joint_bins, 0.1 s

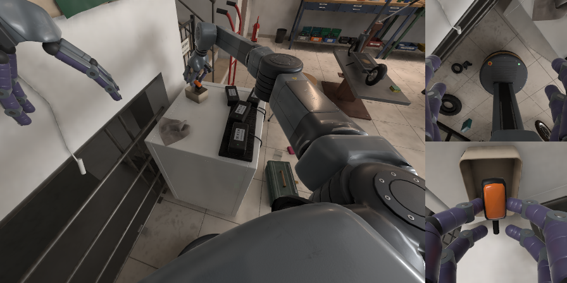R joints 88 30 -89 27 -81 69 63, 906 -338 965, 35 14 -93, -37 93 0, 27, tips 22 -24 176, 22 22 176, -22 23 176, -22 -23 176. L joints -26 147 44 96 -41 87 -51, 525 104 1216, 0 0 -100, 0 -100 0, 151, tips 22 88 176, 22 -88 176, -22 -88 176, -22 88 176. Torso joints 606. Head -28 50. Camera 118 -37 1423, 56 -30 -77, -47 -88 0

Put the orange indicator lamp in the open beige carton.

128 128 128 127 128 128 128 20 128 128 128 128 128 128 128 128 128 128 128 128 128 128 128 128 128 128 128 255 128 128 128 128 128 128 128 128 128 128 128 128 128 128 128
